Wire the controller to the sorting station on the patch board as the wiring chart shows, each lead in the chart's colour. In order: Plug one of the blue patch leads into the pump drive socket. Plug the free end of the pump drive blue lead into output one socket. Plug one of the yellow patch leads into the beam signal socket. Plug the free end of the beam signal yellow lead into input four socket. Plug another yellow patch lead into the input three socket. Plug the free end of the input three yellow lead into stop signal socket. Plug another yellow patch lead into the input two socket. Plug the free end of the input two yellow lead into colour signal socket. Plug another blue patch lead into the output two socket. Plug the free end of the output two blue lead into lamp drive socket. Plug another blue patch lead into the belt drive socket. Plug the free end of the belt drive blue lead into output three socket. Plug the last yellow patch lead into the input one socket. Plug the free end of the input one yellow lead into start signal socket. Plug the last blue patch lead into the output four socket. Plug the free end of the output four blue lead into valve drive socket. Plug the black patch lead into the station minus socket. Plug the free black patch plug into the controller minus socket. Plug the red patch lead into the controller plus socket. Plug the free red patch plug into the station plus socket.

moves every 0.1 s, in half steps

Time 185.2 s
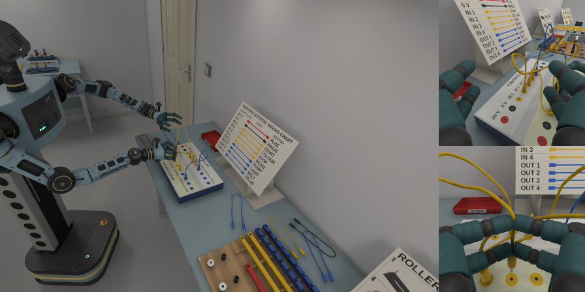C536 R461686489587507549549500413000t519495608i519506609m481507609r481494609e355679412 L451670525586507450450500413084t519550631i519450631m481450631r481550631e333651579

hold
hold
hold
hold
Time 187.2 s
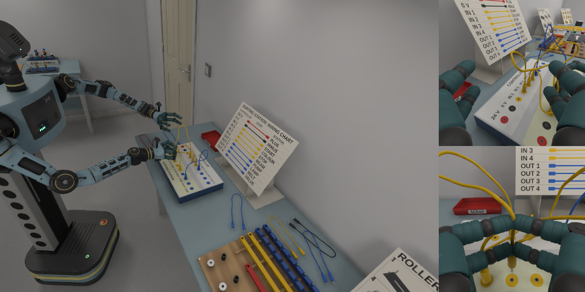C536 R461686489587507549549500413000t519495608i519506609m481507609r481494609e361675407 L451670525586507450450500413084t519550631i519450631m481450631r481550631e333651579

hold
R497498494 L497498494
R495498487 L497498486500502500500 B502501503
R494498475500502500500 L496498475500504500500 B504502508
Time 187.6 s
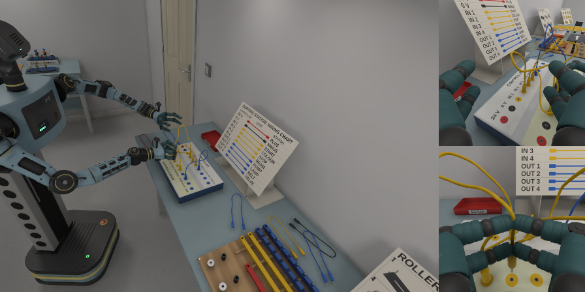C536 R461686489587507550550500413000t519495608i519506609m481507609r481494609e361675406 L451670524586507450450500413084t519550631i519450631m481450631r481550631e333651579

R490498463500506500500 L496500466500506500500 B506503512
R487498452500508500500 L496500455500508500500 B508503515
R483498442500508500500t500507495i500489491m500489491r500511491e487512452 L493498444500508500500 B510504518
R483498434500510500500t500508494i500487489m500487489r500513489e486510445 L494498437500510500500 B510505520
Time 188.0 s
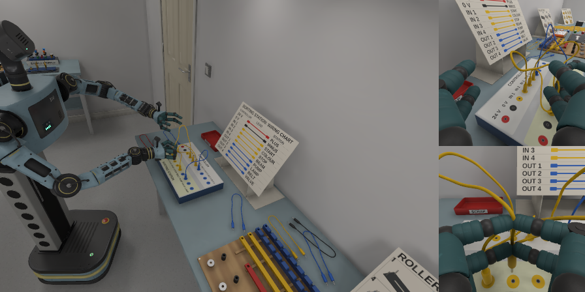C536 R461686490586507550550500414000t519495608i519506609m481507609r481494609e365677403 L451670525587507450450500413084t519550631i519450631m481450631r481550631e333652581

R482498431500510500500t500509492i500485486m500485486r500515486e483510445 L494498434500510500500 B511505521
R481500433500510500500t500511491i500483484m500483484r500517484e480512448 L491498437501510499500 B511505521
R483498437501510499500t500512490i500482482m500482482r500518482e479510453 L491498437500510500500 B510505520
R484500441501508499500t500513489i500481480m500480480r500520480 L493498444500508500500 B509505518
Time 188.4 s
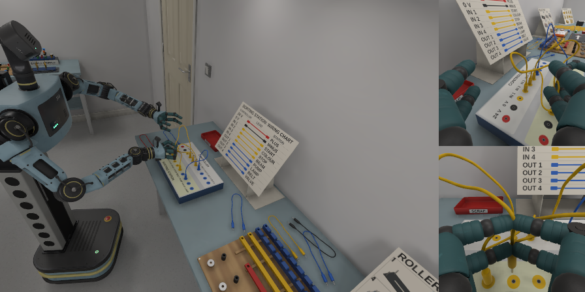C536 R461686490586508550550500414000t519495608i519506609m481507609r481494609e370679400 L451670525587507450450500413084t519550631i519450631m481450631r481550631e334655583

R486496451501508499500 L493496452500508500500 B508504515
R490498461r500520479 L496498463 B506502511
R494498475t500512489i500481481m500481480r500519480 L496498475500504500500 B503501507
R495500485t500510492i500485486m500484485r500516485
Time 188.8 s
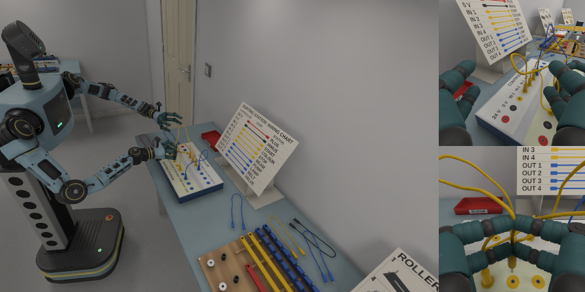C536 R461686490586507550550500414000t519495608i519506609m481507609r481494609e372680398 L451670525586507450450500413084t519550631i519450631m481450631r481550631e334657584

Rt500507495i500488490m500488490r500512490
Rt500506496i500490492m500489492r500510492
R499498499
R499498499500502500500
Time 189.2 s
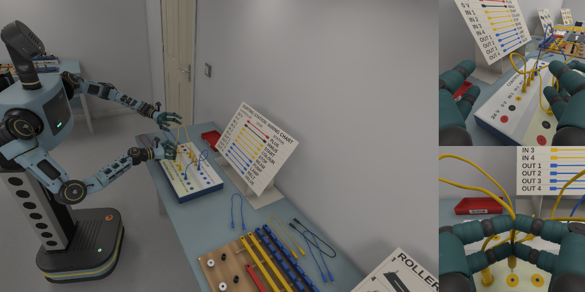C536 R461686490586507550550500414000t519495608i519506610m481507609r481494609e371680398 L451670525586507450450500413084t519550631i519450631m481450631r481550631e334656584

hold
hold
L497498497
hold
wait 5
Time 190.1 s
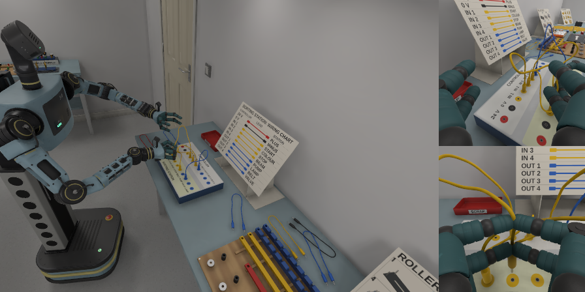C536 R461686490587507549550500413000t519495608i519506610m481507609r481494609e371680398 L451670525586507450450500413084t519550631i519450631m481450631r481550631e334656584

R494508495
R490516493e482514505
R493520493e478516509
R499518499e479516516
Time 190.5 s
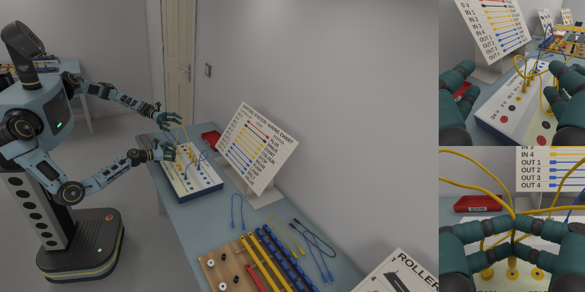C536 R460689489587507549550500413000t519495608i519506610m481507609r481494609e369682398 L451670525586507450450500413084t519550631i519450631m481450631r481550631e334656584

R503514500e485512519
R503512503e486512520
R501510499e486510517
R497508497e485510513
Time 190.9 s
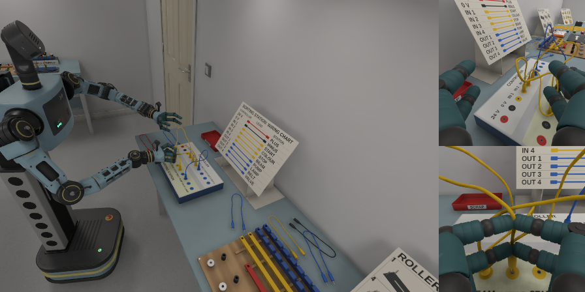C536 R461691489587507550550500413000t519495608i519506610m481507610r481494609e366684401 L451670525586507450450500413084t519550631i519450631m481450631r481550631e334656584

R493506496e483510509
R489508495e480512506
R490512493t500507494i500488489m500487489r500513489e478512509
R493516493t500509493i500486487m500485487r500514487e478512512
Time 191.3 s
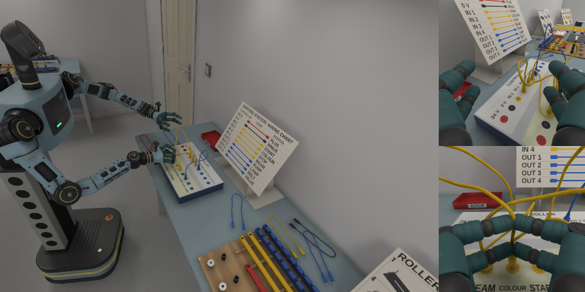C536 R459692489587507550550500413000t519495608i519506610m481507610r481494610e363685402 L450670525586507450450500413084t519550631i519450631m481450631r481550631e334656584

R496518496t500510492i500484485m500484485r500516485e478512518
R496522496t500511491i500482483m500482483r500518483e477512519
R497526497t500512489i500481480m500481480r500519480e477512522
R498528496t500513488m500480479r500520479e478512520
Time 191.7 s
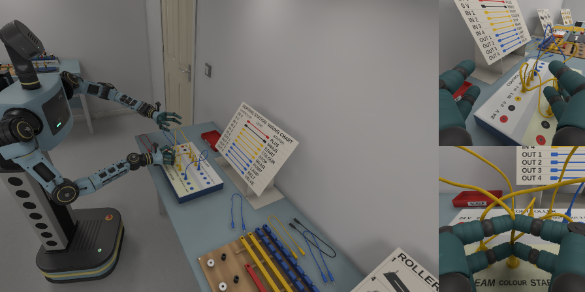C536 R459694489587506550550500413000t519495608i519506609m481507610r481494610e359687405 L450670525586507450450500413084t519550631i519450631m481450631r481550631e334656584

R498522496i500481480
hold
hold
hold
R500514497
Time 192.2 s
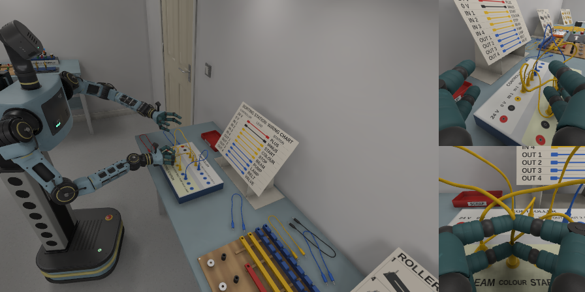C536 R459694489587506550550500413000t519495608i519506609m481507610r481494610e358688406 L450669525586507450450500413084t519550631i519450631m481450631r481550631e334656584

R500508497e492504503
R500502497e492504503
R498496496e490504505
Re490502507
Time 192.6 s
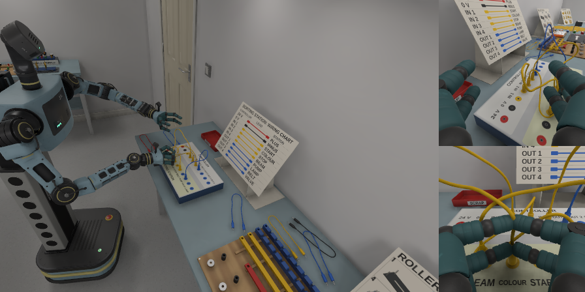C536 R459694489587507550550500413000t519495608i519506609m481507610r481494610e358688406 L451670525586507450450500413084t519550631i519450631m481450631r481550631e334657584

R497498497t500512489
Rt500507492i500486486m500485485r500514485
Rt500498498i500498495m500497494r500502494
Rt500491501i500508500m500507499r500493499
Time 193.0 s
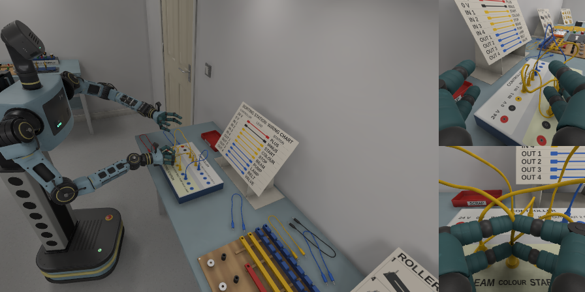C536 R459694488587507549549500413000t519494607i519506608m481507609r481493608e357688407 L451670525586507450450500413084t519550631i519450631m481450631r481550631e334656584

Rt500490503i500510501m500509500r500491500
Rt500491502i500510501m500509501r500491501
Rt500496501i500505501m500505501r500495501
Rt500499500i500501500m500501500
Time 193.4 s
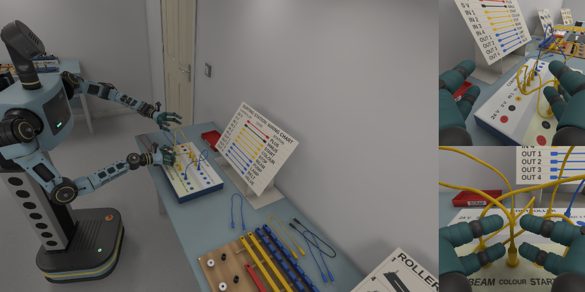C536 R459694488587507549550500413015t519484609i519515609m481515609r481485609e357688407 L451670525586507450450500413084t519550631i519450631m481450631r481550631e334656584

Rt500494500i500506500m500506500r500494500
R494498495t500485505i500515505m500515505r500485505e492504503
R487496490t500476516i500527520m500527520r500473520e484506499 L496498499503500500500t500494500i500507499m500506500r500495500
R478496488t500477520i500526521m500526521r500473522e479508494 L490500502513500498500t500489491i500513488m500512489r500489490
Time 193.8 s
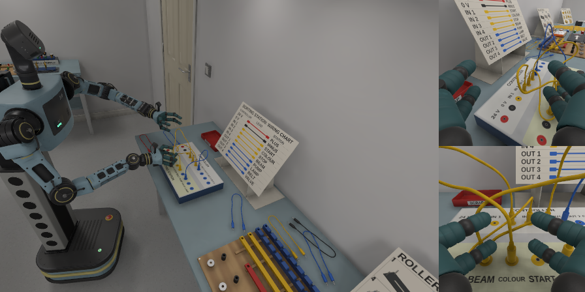C536 R458694487587507549549500413049t518467620i519532620m481532620r481471619e355689407 L450670525586508450450500413079t519548631i519453630m481452631r481548631e334656584

R473494485t500485515r500475518e476508491 L482500502527502495500t500488488m500512488r500489489
R468492487r500477510e471508490 L473500505549506491500t500494491i500507491m500507491r500493492
R466490487t500495504r500477504e470508485 L469502509568510490500t500498498i500501500m500502499r500497498
R460488484t500497502r500477501e472506477 L465502511583514488500t500495499i500508498m500508498r500491498
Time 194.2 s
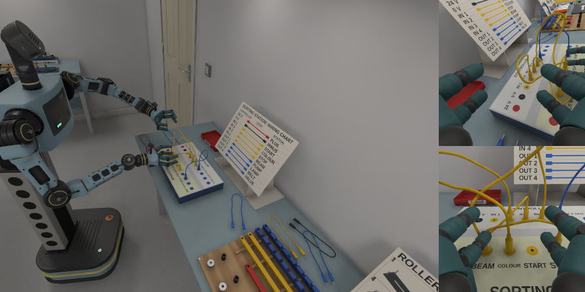C536 R454692484587507549549500413075t518454631i519546631m481546631r481464634e351690405 L447670525585519451447530420060t519538622i519462621m481462622r481539623e333650588

R454484482t500498501r500476498 L464502512587516486500t500499499i500501500m500501499r500498498
R450480477r500484496 L464502512590518486500t500495499i500507498m500507498r500493499
R448476470t500501499r500503497 L465504511589520488500t500492497i500512496m500512496r500488497
R442470465r500509498 L466504507590522489500t500489497i500516495m500516495r500484496
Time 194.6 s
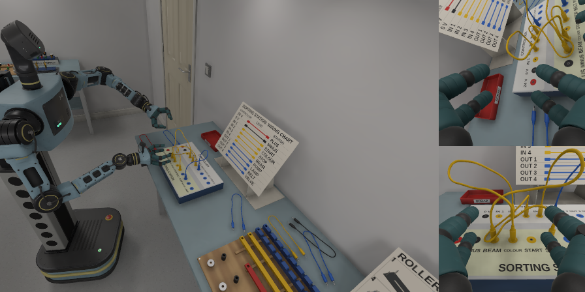C536 R444689480587508549550500413075t518454631i519546631m481546631r481447632e346691398 L440671528583537457445570454043t519531619i519472619m481471619r481529621e332635592

R435462461r500510499e464492444 L465504505589526490500t500493497i500511496m500511496r500489496
R424450456e461488436 L466502504589530490500t500508500i500489501m500489500r500510499
R421442456e460484435 L468502505587532492500m500485502
R440448473 L469502507585536495500
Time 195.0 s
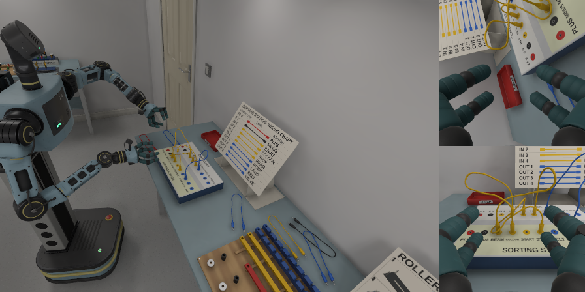C536 R431680473587508549550500413075t518455631i519546631m481546631r481454631e339689387 L435672530579552467447585508051t519535619i519468619m481468619r481532619e332627593

R469460498504498501500 L470502505583540496500
R488476522509492508500 L472502506581546499500r500503500
R491484536515484517500 L473502505579550503500
R490492540515476525500 L473502505577552506500
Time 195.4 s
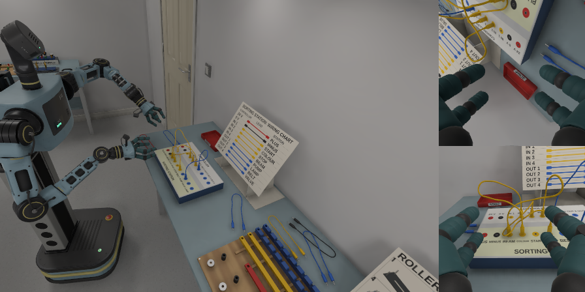C536 R429676477583510555554508416075t518455631i519546631m481546631r481454631e340688385 L430673532571566476458568560057t519537619i519464619m481464619r481536619e332623593

R488494541512470531500 L472502504575556508500
R488496541505466532500 L472502504571558509500
R491496541495466534500 L472500504568562512500
R493498540485466533500 L473500505564564517500
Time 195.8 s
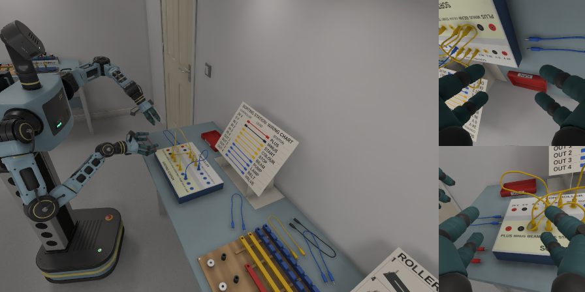C536 R427676485568524570566522428075t518455631i519546631m481546631r481454631e354683381 L424674533560579484484531594057t519537619i519464619m481463619r481536619e334620592

R491498538475470532500e614436492 L475502506561568519500
R490498537465474528500e608440514 L473502505557570521500
R490496537460480525500 L473502505554572524500
R490496540454486523500 L472502506549574527500
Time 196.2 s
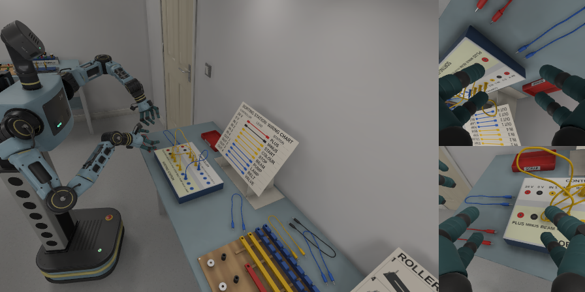C536 R425676492552548571572519434075t518455631i519546631m481546631r481454631e372674383 L419675535543590492524497597057t519537619i519464619m481463619r481536619e338617591

R490496540452492518500 L472502506545576531500e536474482
R488498539454498514500 L469502507538578533500e535476481
R488496536459504511500 L468502508532578536500
R490496531465506508500 L465504508524576539500
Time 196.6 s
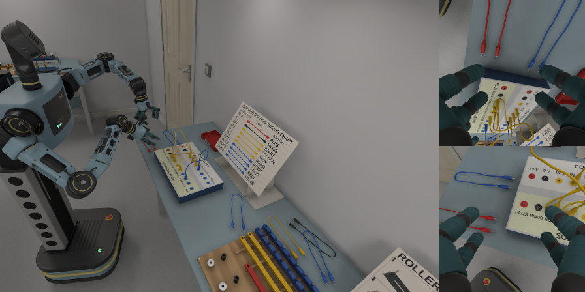C536 R423677499546569555572507430075t518455631i519546631m481546631r481454631e384668397 L414676537521598498568487572057t519537619i519464619m481463619r481536619e344613588

R490496529473508505500t500503497i500495495m500495495r500505495 L463504510518572539500
R491498521480506503500t500513486i500485484m500485484r500516484 L468504508509558534500
R493498516487504502500t500516482i500484482m500484482r500516482 L473502505505542524500
Rt500513485i500487485m500487485r500513485 L484500502500522514500
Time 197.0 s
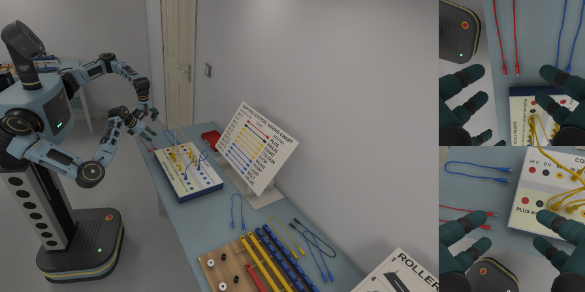C536 R422677503546576545569500428047t519469617i519532617m481532617r481469617e388665408 L408677539502600500589499545057t519537619i519464619m481463619r481536619e347612586

Rt500509490i500491490m500492490r500508490
Rt500508495i500492494m500492494r500508494 L497500497501502501500
Rt500508496i500492496m500492496r500508496 L497500497
Rt500501499i500498499m500498499r500502499
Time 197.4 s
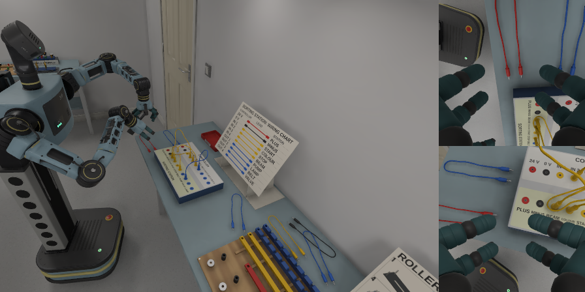C536 R422677503546577544569500428028t519478609i519523610m481523610r481478610e389664409 L408677539500600500590500543057t519537619i519464619m481463619r481536619e348612586

Rt500504499i500499499m500499499r500501499 B501501500
Rt500504498i500494497m500494497r500506497 B505506503
Rt500510494i500486491m500486491r500514491 B514516508
Rt500502499i500496498m500496498r500504498 B524527513
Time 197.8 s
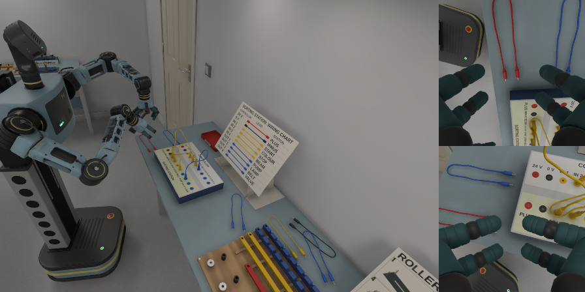C536 R424676508546576546570500429015t518484607i519515605m481515605r481485605e391664413 L409676544501600501590499545057t519537619i519464619m481463619r481536619e349612589

Rt500498502i500501502m500501502r500499502 B532537517
B537543520
Rr500496503 B538545521
B537543520
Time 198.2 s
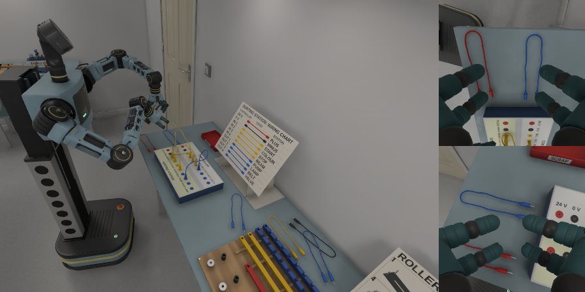C536 R435677537543577547574500433021t518481609i519518609m481518609r481482609e406664437 L418677572500600500587500550057t519537619i519464619m481463619r481536619e354612611

B532537517
B525529513
B515518508
hold
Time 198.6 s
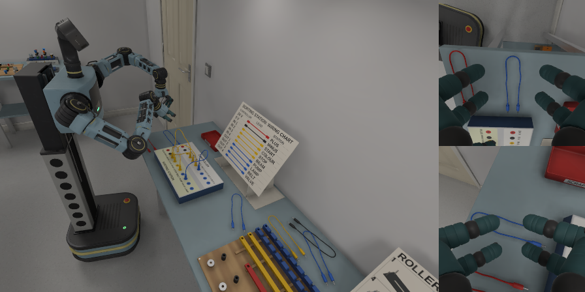C536 R440677554541577549576500435021t518481609i519518609m481519609r481481609e416664454 L421677587500600500585500553057t519537619i519464619m481463619r481536619e356612627

hold
hold
hold
hold
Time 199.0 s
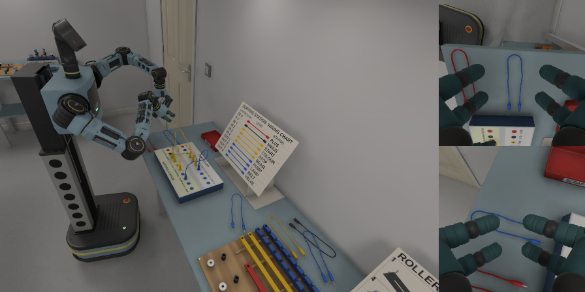C536 R439677552542577549576500435021t518481609i519518609m481519609r481481609e416664455 L421677586500600500585500552057t519537619i519464619m481463619r481536619e356612627

hold
hold
hold
hold
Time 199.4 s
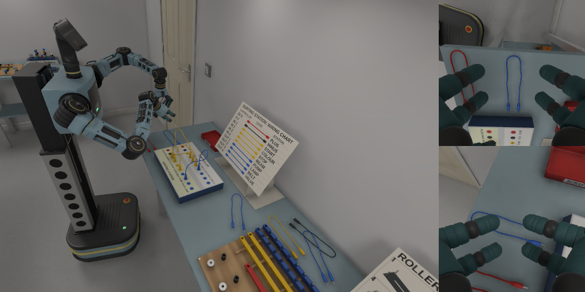C536 R439677552542577549576500435021t518481609i519518609m481519609r481481609e416664455 L421677586500600500585500553057t519537619i519464619m481463619r481536619e356612627

hold
hold
hold
R501508493494490500500 L499502499
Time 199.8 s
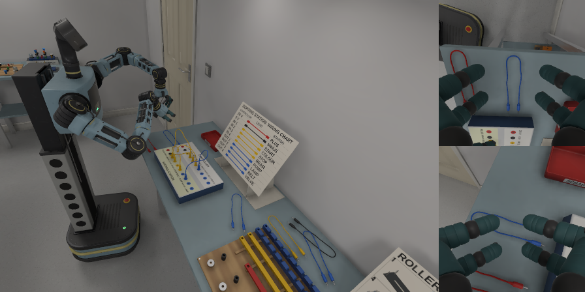C536 R439677553541577549577500436021t518481609i519518609m481519609r481481609e416664455 L421677586500600500585500553057t519537619i519464619m481463619r481536619e356612627

R502516489487478502500 L497504500
R507528484476460502500 L496510502
R508534483468446502500 L494514503
R511538483459434503500 L495520506
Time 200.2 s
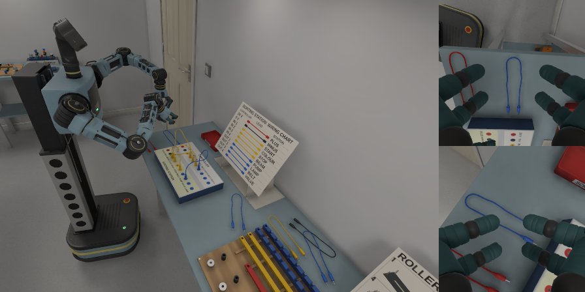C536 R440682550529584545590492458022t518481609i519519609m481519609r481481609e417662453 L420679587500600500585500552057t519537619i519464619m481463619r481536619e356613627

R509536484455428504500 L495522506
R508536488453424506500 L493528507
R505536489452424504500 L492530509500498500500
R507538490453424503500 L492532509
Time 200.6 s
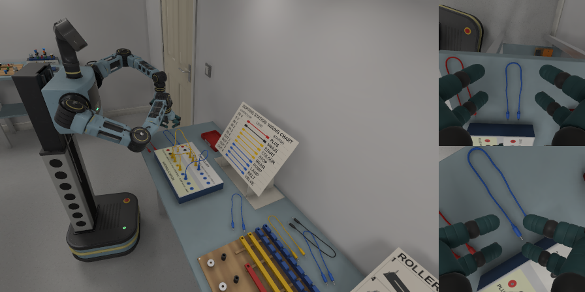C536 R442690548509596527599489505022t518481609i519519609m481519609r481481609e421655459 L419684589500600500585500553057t519537619i519464619m481463619r481536619e355615628

R507540490453424503500 L493530510
R507550490456428503500 L493528507
R504558490461436504500 L493524507
R503570491473456502500 L495522506
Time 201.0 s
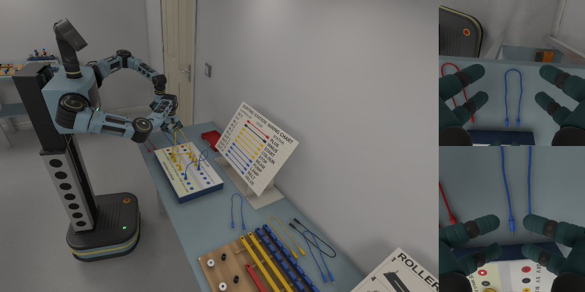C536 R443699546500600503588498548022t518481609i519519609m481519609r481481609e421650470 L419689591500600500585500553057t519537619i519464619m481463619r481536619e354617628

R503574491 L494518503
R501568493 L496512502
R498554496 L496508502
R497532497 L497504500
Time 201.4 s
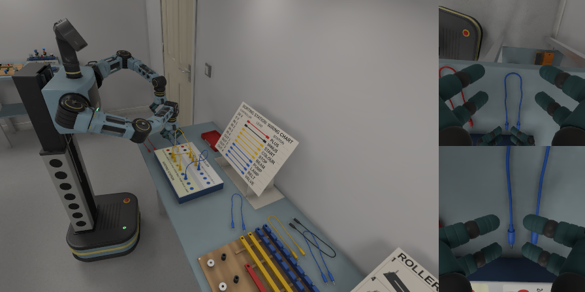C536 R443711545500600500585501553022t518481609i519519609m481519609r481481609e418652473 L418692591500600500585500553057t519537619i519464619m481463619r481536619e354618629

hold
hold
hold
R497512497e500498503
R496528499
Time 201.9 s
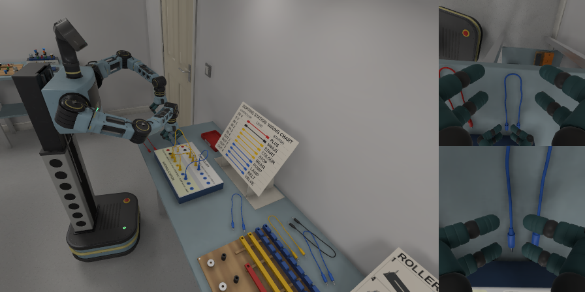C536 R443713545500600500585500553022t518481609i519519609m481519609r481481609e418653473 L418692592500600500585500553057t519537619i519464619m481463619r481536619e354618629

R496538499
R497538500
R499532499
R499524499t500505500i500495500m500495500r500505500
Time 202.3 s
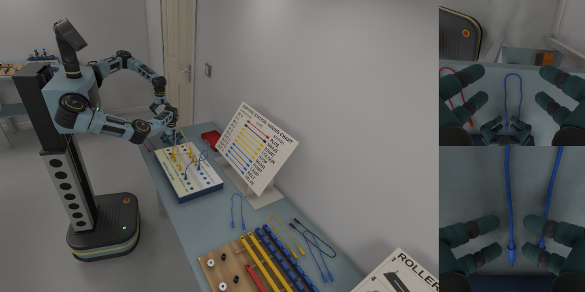C536 R443719546500600500585500553022t518481609i519519609m481519609r481481609e416655474 L418692592500600500585500553057t519537619i519464619m481463619r481536619e354618629

R497514497
R497508497t500505500i500495500m500495500
Rt500505500i500495500m500495500r500505500
Rt500505500i500495500m500495500r500505500
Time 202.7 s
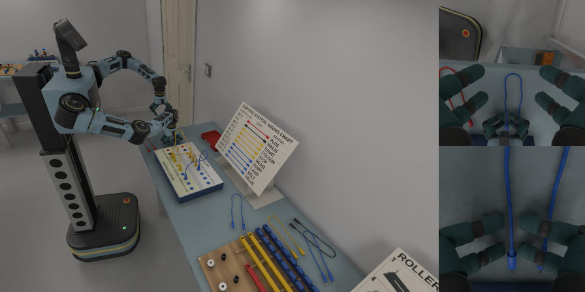C536 R443721546500600500585500553010t518487609i519513609m481513609r481486609e416656474 L418692591500600500585500553057t519537619i519464619m481463619r481536619e354618629

Rt500505500i500495500m500495500r500505500
Rt500505500i500495500m500495500r500505500
Rt500505500i500495500m500495500r500505500
Rt500505500i500495500m500501500r500499500
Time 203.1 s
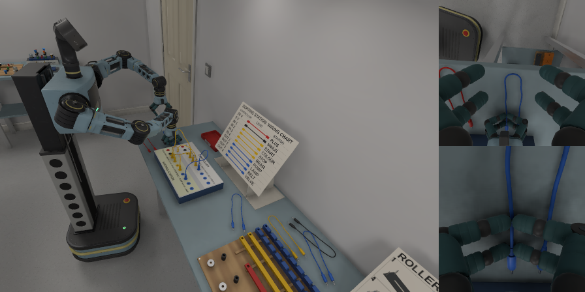C536 R443721546500600500585500553000t518492609i519508609m481509609r481490609e416656474 L418692592500600500585500553057t519537619i519464619m481463619r481536619e354618629

Rt500505500i500495500m500501500r500499500
Rt500505500i500495500
Rt500503498i500496497m500495498r500505498
Rt500508492i500487489m500487490r500513490
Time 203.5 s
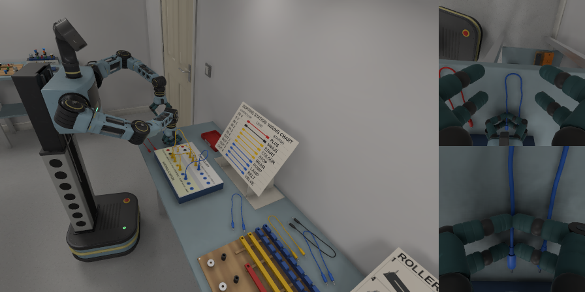C536 R443721546500600500585500553000t519494611i519507610m481509609r481490609e416656474 L418692591500600500585500553057t519537619i519464619m481463619r481536619e354618629

R499500499t500512488i500481482m500482484r500519484
R499494499t500510491i500484486m500486488r500514488
R497486497t500508494i500487490m500490493r500510493
R498480496t500508493i500487489m500490492
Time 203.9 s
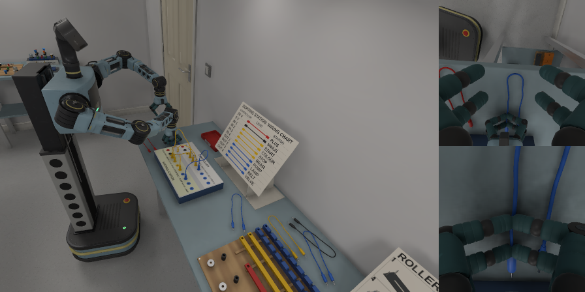C536 R443720546500600500585500553000t519495609i519506609m481506607r481493607e416656474 L418692592500600500585500553057t519537619i519464619m481463619r481536619e354618629

R498476496t500507494i500489491m500492494r500508494
R500474497t500507495i500489491m500492494r500508494
R499480499
hold
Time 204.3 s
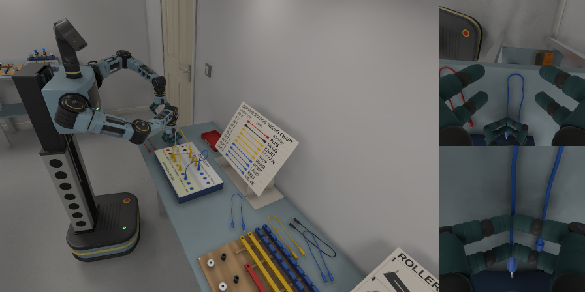C536 R443716546500600500585500553000t519495609i519506610m481506608r481493607e417654473 L418692592500600500585500553057t519537619i519464619m481463619r481536619e354618629

hold
hold
R496484493 L507498487
R492466485504500498500 L518500475
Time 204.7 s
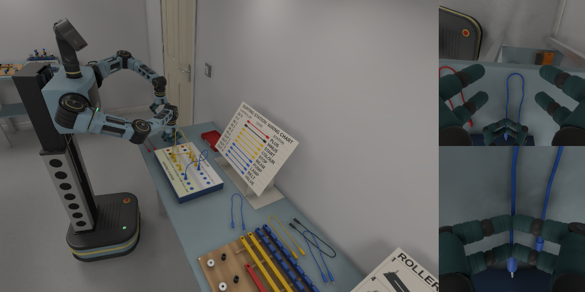C536 R442715545500600500585500553000t519495609i519506610m481506608r481493607e417654473 L419692591500600500585500553057t519537619i519464619m481463619r481536619e354618628

R485450466513506495500 L533502457e553490476
R473442447522516494500t500507494i500488490m500491493r500509493 L544502439
R464440430528530491500t500509493i500486488m500489491r500511491e515514374 L556502423
R457442421528542488500t500510491i500484486m500487489r500513489 L564502412
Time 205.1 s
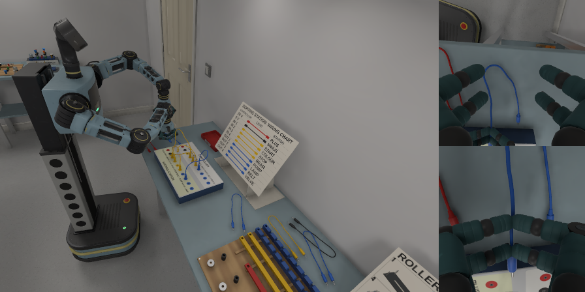C536 R438705537507599513590488542000t519495609i519506610m481506608r481493607e421656457 L427693580500600500585500553057t519537619i519464619m481463619r481536619e365617623

R447450422521554489500t500511490i500483483m500485487r500515487 L571504407
R434460430514558494500t500512489i500481481m500484485r500516485 L572504406
R421480447500558503500t500513487i500480479m500483482r500518483 L572504406
R411502466490556513500 L570504409e574508416
